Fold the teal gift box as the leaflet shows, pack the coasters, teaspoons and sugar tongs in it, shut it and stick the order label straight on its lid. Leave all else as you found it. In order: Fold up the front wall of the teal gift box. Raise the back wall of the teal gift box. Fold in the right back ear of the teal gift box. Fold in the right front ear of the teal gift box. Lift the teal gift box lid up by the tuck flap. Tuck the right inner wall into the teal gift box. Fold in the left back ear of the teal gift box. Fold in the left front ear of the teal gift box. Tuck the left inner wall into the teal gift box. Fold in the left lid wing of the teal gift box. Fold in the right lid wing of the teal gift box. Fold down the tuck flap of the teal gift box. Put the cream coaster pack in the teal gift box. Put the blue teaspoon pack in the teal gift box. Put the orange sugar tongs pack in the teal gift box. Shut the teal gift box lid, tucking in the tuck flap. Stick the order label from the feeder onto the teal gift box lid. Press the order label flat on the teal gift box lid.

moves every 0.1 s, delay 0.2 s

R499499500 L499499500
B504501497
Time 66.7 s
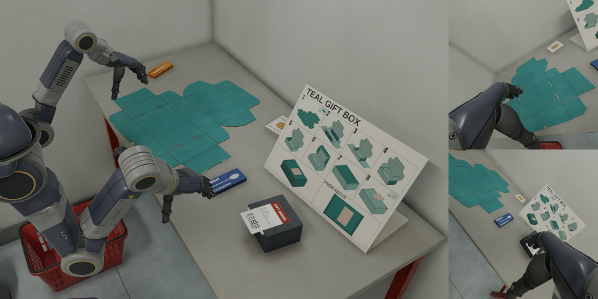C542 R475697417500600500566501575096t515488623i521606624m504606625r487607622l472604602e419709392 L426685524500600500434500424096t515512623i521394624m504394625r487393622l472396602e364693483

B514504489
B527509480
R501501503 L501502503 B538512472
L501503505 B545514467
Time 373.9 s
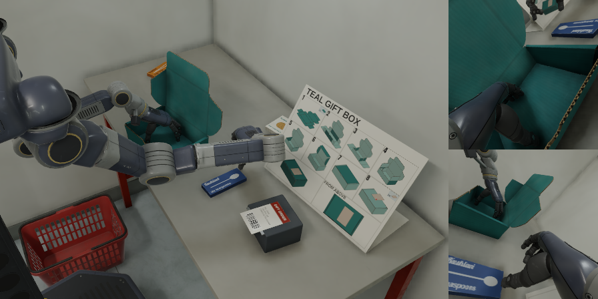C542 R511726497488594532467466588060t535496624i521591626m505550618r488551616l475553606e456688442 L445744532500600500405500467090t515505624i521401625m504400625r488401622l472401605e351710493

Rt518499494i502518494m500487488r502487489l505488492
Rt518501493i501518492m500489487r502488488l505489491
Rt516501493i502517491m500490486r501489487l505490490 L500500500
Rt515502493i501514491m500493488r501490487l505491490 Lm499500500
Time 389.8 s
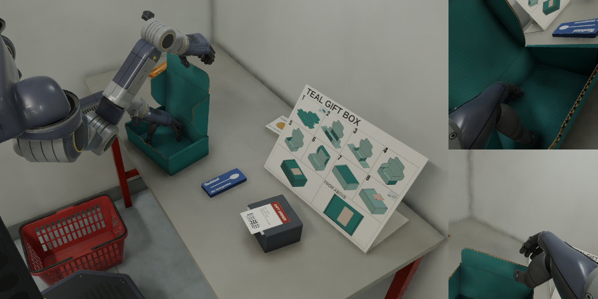C542 R476670538496591540579478557036t515522624i521572625m504572625r488573622l473575609e414682464 L446745533501600501405502467090t515507625i521403626m504399624r488401622l472401605e351710494

R501515499 Lt500492501i500502500
R500513499
R499510500 Lt500493501i500501500
R500507500 Lt500494501
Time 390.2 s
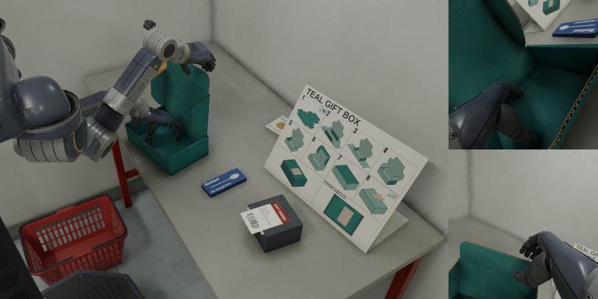C542 R476677538496591540579478557036t515522624i521572625m504572625r488573622l473575609e413686461 L446745533501600501405502467091t515507624i521403626m504399624r488401622l472401605e351710494

R500504500 Lt500495501i500500501m500502501
R500502500 Lt500496501
Li500499500
hold
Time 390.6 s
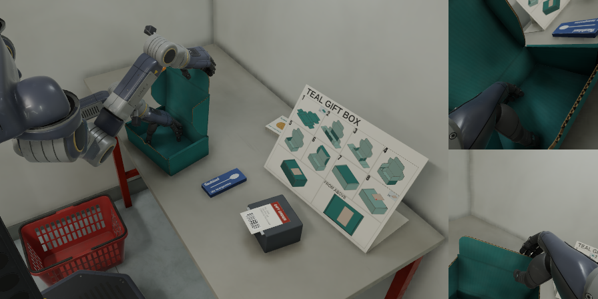C542 R476679538496591541579478557036t515522624i521572625m504572625r488573622l473575609e413687459 L446745533501600501405502467091t515507624i521403626m504399624r488401622l472401605e351710494

Lt500495501i500500499m500503501
hold
Lt500496501
Lm500502501
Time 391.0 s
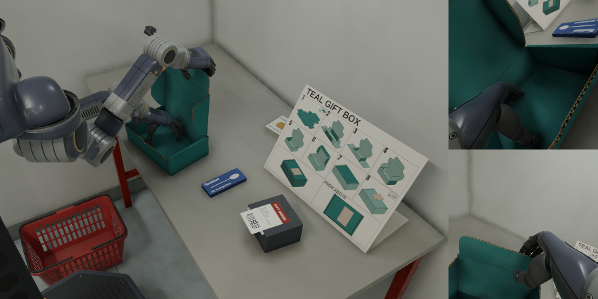C542 R476679538496591541579478557036t515522624i521572625m504572625r488573622l473575609e413687459 L446745533501600501405502467091t515507624i521403626m504399624r488401622l472401605e351710494

R500500499 Li500499500
Lt500497500
hold
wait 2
Rt500506500i500496500m500495500r500494500l500496500
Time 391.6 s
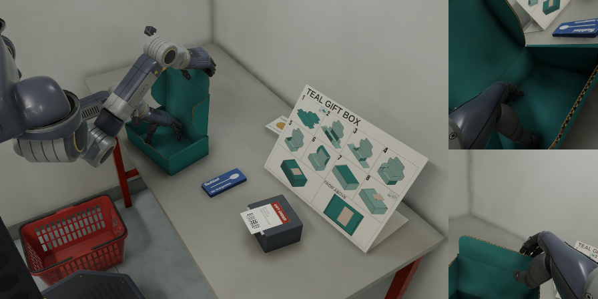C542 R476679538496591541579478557036t515522624i521572625m504572625r488573622l473575609e413687459 L446745533501600501405502467092t515507624i521402625m504399624r488401622l472401605e351710494

hold
Ri500496500m500495500r500494500l500495500
Rt500504500i500496500m500495500r500494500l500495500 Lt500497501
Rt500504500i500496500m500495500r500494500l500495500
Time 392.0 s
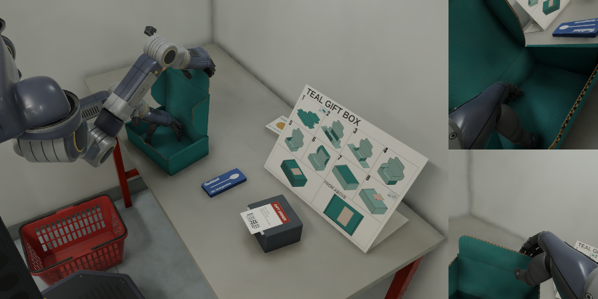C542 R476679538496591541579478557026t515527624i521568625m504567625r488567622l472571609e413687459 L446745533501600501405502467092t515507624i521402625m504399624r488401622l472401605e351710494

Rt500504500i500496500m500495500r500494500l500495500
Rt500504500i500496500m500495500r500494500l500494500
Rt500504500i500496500m500495500r500494500l500494500
Rt500504500i500496500m500494500r500494500l500494500
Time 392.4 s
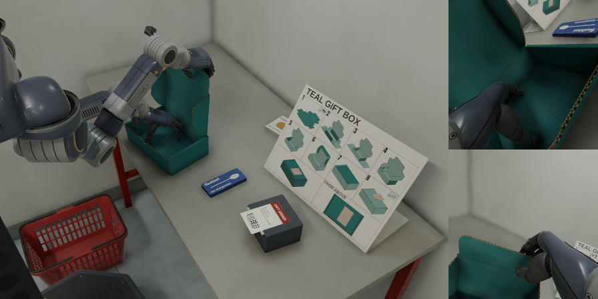C542 R476679538496591541579478557016t515532624i521564625m504561626r488560622l472564609e413687459 L446745533501600501405502467092t515507624i521402625m504399624r488401622l472401605e351710494

Rt500504500i500496500m500494500r500494500l500494500
Rt500505500i500496500m500494500r500495500l500494500
Rt500505500i500496500m500495500l500495500
Rt500500499i500496500r500499499l501499500
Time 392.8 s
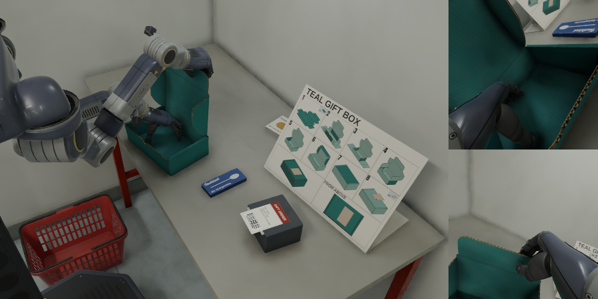C542 R476679538496591541579478557006t515536625i521559625m504554626r488553622l472557610e413687459 L446745533501600501405502467092t515507624i521402625m504399624r488401622l472401605e351710494

Rt500500499i500495500
Ri500495500l501500499
Ri500495500
Rt501515495i500495497m500495497r500498499l500498499
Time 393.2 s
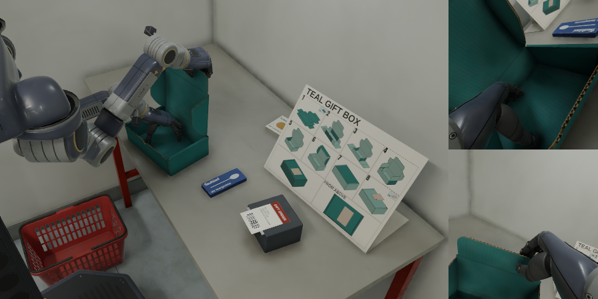C542 R476679538496591541579478558003t515535624i521553625m504551626r487553622l473556610e413687459 L446745533501600501405502467092t515507624i521402625m504399624r488401622l472401605e351710494

Rt504531487i499487493m501491495r501496498
R500500500501500499500t506543475i499481488m501487492r501494497
R499500499503501496500t506541476l501497499
R498500498506503493500i499480489m500486492
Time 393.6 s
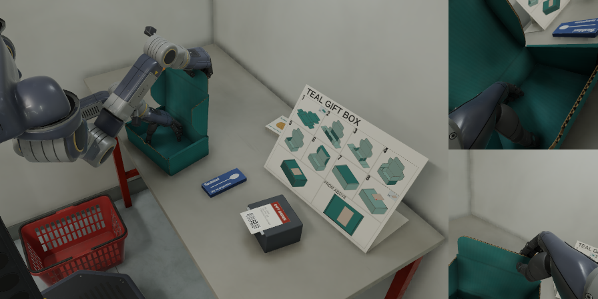C542 R476680538496591541578477558000t515538624i520551624m505551625r488552621l472556609e413687459 L446745533501600501405502467092t515507624i521402625m504399624r488401622l472401605e351710494

R497500498508504491500
R497501497510505489500
R496501497512505488500l502495499
R496502497512505487500
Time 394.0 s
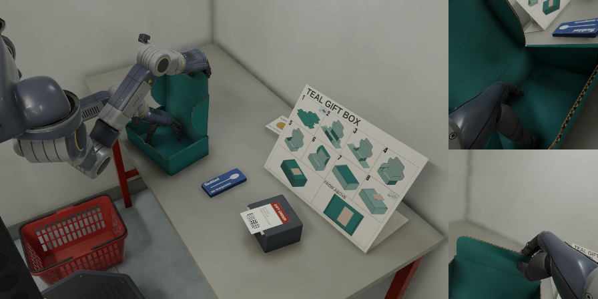C542 R475680537509586551577461551000t515539623i520551624m506551625r487553621l472558610e410694451 L446745533501600501405502467092t515507624i521402625m504399624r488401622l472401605e351710494

R496502496512504488500
R496503496512503488500i499481490r501493497l502493498
R496503497511504489500
R497502497510504490500
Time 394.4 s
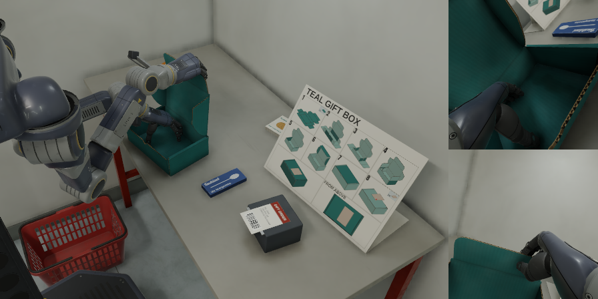C542 R474680536525573564569440541000t515538623i520551624m506550625r487553622l472559610e409703437 L446745533501600501405502467092t515507624i521402625m504399624r488401622l472401605e351710494

R498502498509503492500
R498502499508503493500
R498502499506503495500
R499502499504502497500
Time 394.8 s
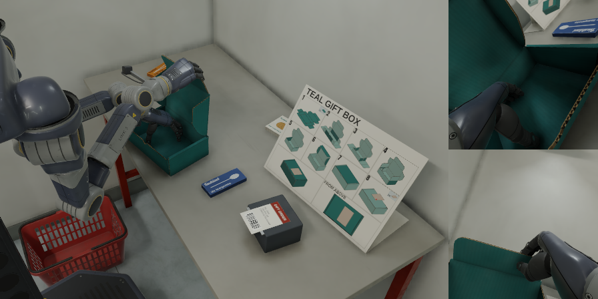C542 R472680534534561572561428533000t515538623i520550624m506550625r487553622l472559610e408706428 L446745533501600501405502467092t515507624i521402625m504399624r488401622l472401605e351710494

hold
L496514498
R502500502502503500500
Ri499482490r502492496l503492498
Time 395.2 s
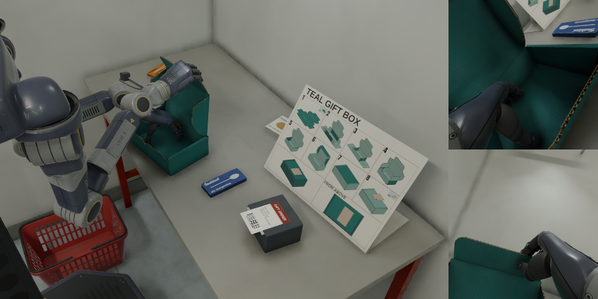C542 R471681534535558573558425531000t515538623i520551624m506551625r487553622l472559610e408707425 L446745533501600501405502467092t515507624i521402625m504399624r488401622l472401605e351710494

hold
hold
R500501501501501499500t506537479i499485492m499488493r501493497l502494498
R499501499502500498500t505530486i499489495m499490495r500494497l502495498
R498502498502499497500t504524490i500492496m498491495r500495497
